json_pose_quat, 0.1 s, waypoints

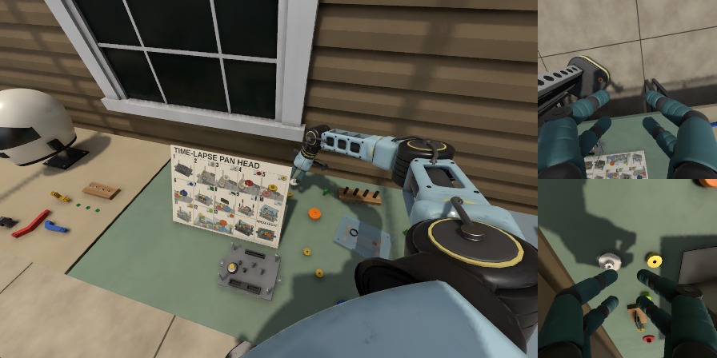R 543 -414 81, 19 16 -97, -58 81 2, 21, tips 19 -19 131, 19 19 131, -19 19 131, -19 -19 131. L 236 471 372, 0 0 -100, 82 57 0, 40, tips 19 28 131, 19 -28 131, -19 -28 131, -19 27 131. Base. Head -30 48. Camera 120 -39 676, 58 -33 -74, -50 -87 0
{"right": {"position": [0.543, -0.414, 0.081], "rotation": [0.114, -0.302, 0.945, 0.049], "gripper": 0.021, "thumb": [0.019, -0.019, 0.131], "index": [0.019, 0.019, 0.131], "middle": [-0.019, 0.019, 0.131], "ring": [-0.019, -0.019, 0.131]}, "left": {"position": [0.236, 0.471, 0.372], "rotation": [0.002, 0.462, 0.887, 0.001], "gripper": 0.040, "thumb": [0.019, 0.028, 0.131], "index": [0.019, -0.028, 0.131], "middle": [-0.019, -0.028, 0.131], "ring": [-0.019, 0.027, 0.131]}, "base": [0.000, 0.000, 0.000], "head": [-0.524, 0.838]}

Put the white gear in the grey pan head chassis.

{"right": {"position": [0.580, -0.429, 0.073], "rotation": [0.132, -0.146, 0.980, 0.023], "gripper": 0.022, "thumb": [0.019, -0.020, 0.132], "index": [0.019, 0.019, 0.132]}, "left": {"position": [0.236, 0.472, 0.372], "rotation": [0.003, 0.465, 0.885, 0.000], "ring": [-0.019, 0.029, 0.131]}, "head": [-0.511, 0.839]}
